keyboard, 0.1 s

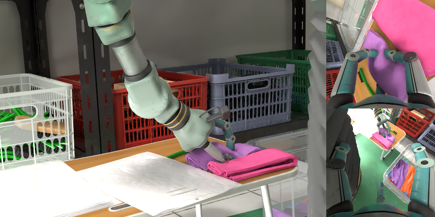R 456 139 880, -81 46 38, 53 25 81, 142, tips 0 -82 147, 71 41 147, -71 41 147. L 124 315 1092, 66 64 39, 21 33 -92, 18, tips 0 17 144, 14 -8 143, -15 -9 143. Camera 594, -1 19 98, 100 5 0

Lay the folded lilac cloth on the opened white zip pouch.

L> a1 r6 x15 thumb 0 -3 -1 index -2 1 -1 middle 2 2 -1
